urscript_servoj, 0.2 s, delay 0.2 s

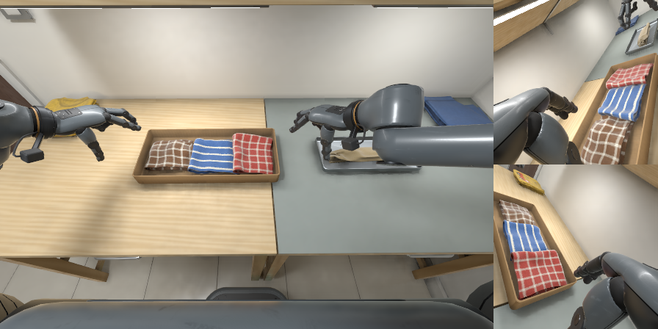R joints 106 94 -128 137 44 -22 55, 503 -172 187, 8 6 -99, 80 59 10, 96, tips 17 -13 122, 29 105 124, 6 107 125, -13 40 66. L joints 88 115 -120 114 -17 25 95, 495 338 198, 18 -16 -97, -74 62 -24, 96, tips 17 13 122, 29 -104 124, 6 -107 125, -13 -40 67. Torso joints 643. Base. Head 0 54. Camera 124 0 607, 58 0 -81, 0 -100 0
servoj([1.8487, 1.6390, -2.2271, 2.3916, 0.7673, -0.3789, 0.9643]) # right
rq_move(0) # right
set_thumb([0.017, -0.013, 0.122]) # right
set_index([0.029, 0.105, 0.124]) # right
set_middle([0.006, 0.107, 0.125]) # right
set_ring([-0.013, 0.040, 0.066]) # right
servoj([1.5439, 1.9997, -2.0917, 1.9951, -0.2946, 0.4320, 1.6544]) # left
rq_move(0) # left
set_thumb([0.017, 0.013, 0.122]) # left
set_index([0.029, -0.104, 0.124]) # left
set_middle([0.006, -0.107, 0.125]) # left
set_ring([-0.013, -0.040, 0.067]) # left
set_torso([0.643])
set_base([0.000, 0.000, 0.0000])
set_head([-0.0015, 0.9491])

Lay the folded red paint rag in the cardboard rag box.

servoj([1.8532, 1.6591, -2.2291, 2.4132, 0.7582, -0.3902, 0.9638]) # right
set_index([0.029, 0.106, 0.124]) # right
set_middle([0.006, 0.108, 0.125]) # right
servoj([1.5432, 2.0240, -2.0907, 2.0126, -0.3034, 0.4351, 1.6514]) # left
set_thumb([0.017, 0.013, 0.123]) # left
set_index([0.030, -0.106, 0.124]) # left
set_middle([0.006, -0.108, 0.125]) # left
set_ring([-0.013, -0.041, 0.066]) # left
set_base([-0.036, 0.000, 0.0001])
